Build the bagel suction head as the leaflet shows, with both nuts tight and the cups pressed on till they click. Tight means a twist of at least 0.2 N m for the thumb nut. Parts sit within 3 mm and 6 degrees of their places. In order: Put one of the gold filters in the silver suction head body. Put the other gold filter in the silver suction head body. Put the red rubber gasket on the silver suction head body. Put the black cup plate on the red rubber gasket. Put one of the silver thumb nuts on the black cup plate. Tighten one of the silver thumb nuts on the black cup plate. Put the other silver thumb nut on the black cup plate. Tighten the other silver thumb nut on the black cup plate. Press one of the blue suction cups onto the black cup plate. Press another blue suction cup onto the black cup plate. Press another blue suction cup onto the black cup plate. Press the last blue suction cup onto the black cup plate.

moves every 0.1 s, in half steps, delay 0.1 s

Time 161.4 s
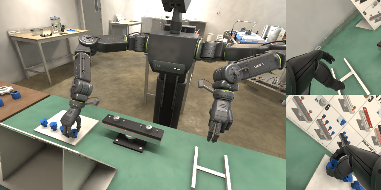C530 R429625378500600500459500409021t513524604i520556605m505558605r492534553l482533548e427548468 L563591352500600500532500595066t512500605i520422606m505421605r492466555l482467550e640534404

Rt501520493i498489497m500487495r500500498l500500498
R499500502r500500498
Rr500500498l500500498
Rt500514496i499493498m500491497r500500498
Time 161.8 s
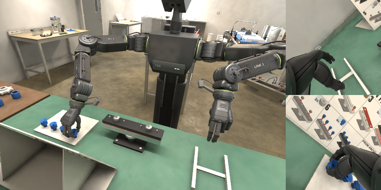C530 R429625378500600500459500409020t513523604i519555605m505557605r492534551l482533546e427548468 L563591352500600500532500595066t512500605i520422606m505421605r492466555l482467550e640534404

Rr500500498l500501498
R499498502r500501498
Rl500501498
R499496502
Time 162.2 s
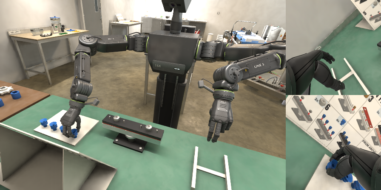C530 R429625378500600500459500409020t513523604i519555605m505557605r492534549l482534544e427548468 L563591352500600500532500595066t512500605i520422606m505421605r492466555l482467550e640534404

R501484503
R503468503t499515495i500494498r499501499
R514446502e500470504
R533430499500498500500
